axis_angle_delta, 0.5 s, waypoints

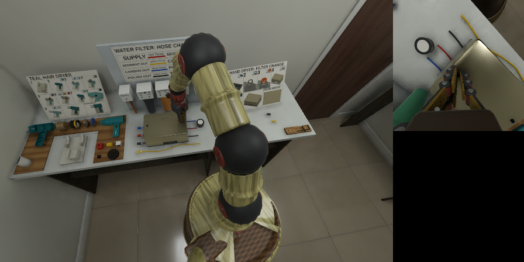R 588 -79 129, 0 0 -100, -38 92 0, 6. Head -32 59. Camera 38 156 987, 44 -27 -86, -52 -85 0

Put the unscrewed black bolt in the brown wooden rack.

position: -0.1 -0.2 0.1; rotation: 0.00 0.00 1.00 64.2; gripper: 0.0
